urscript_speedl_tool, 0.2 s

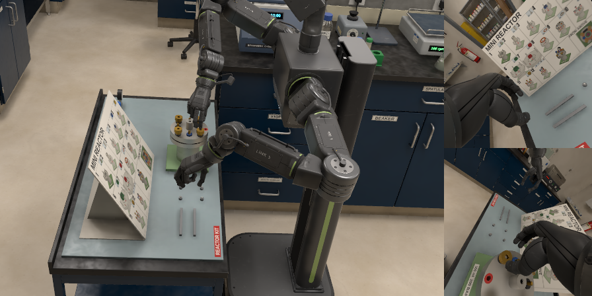R 8 946 1495, -1 100 0, -30 0 -95, 35, tips 13 16 104, 20 63 105, 5 63 105, -9 34 56, -18 33 50. L -9 940 1163, 0 100 0, 100 0 4, 33, tips 12 -17 104, 20 -62 106, 5 -62 105, -8 -34 55, -18 -33 50. Base. Camera 1146, 5 57 82, 100 -8 0

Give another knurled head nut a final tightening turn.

speedl(in_tool([0.000, 0.000, 0.000, 0.00, 0.00, 0.00]), a=5) # right
rq_move(145) # right
set_thumb([0.000, 0.000, 0.000]) # right
set_index([0.000, 0.000, 0.000]) # right
set_middle([0.000, 0.000, 0.000]) # right
set_ring([0.000, 0.000, 0.000]) # right
set_little([0.000, 0.000, 0.000]) # right
speedl(in_tool([0.000, 0.000, 0.000, 0.00, 0.00, 0.00]), a=5) # left
rq_move(153) # left
set_thumb([0.000, 0.000, 0.000]) # left
set_index([0.000, 0.000, 0.000]) # left
set_middle([0.000, 0.000, 0.000]) # left
set_ring([0.000, 0.000, 0.000]) # left
set_little([0.000, 0.000, 0.000]) # left
set_base([0.000, 0.000, 0.00])
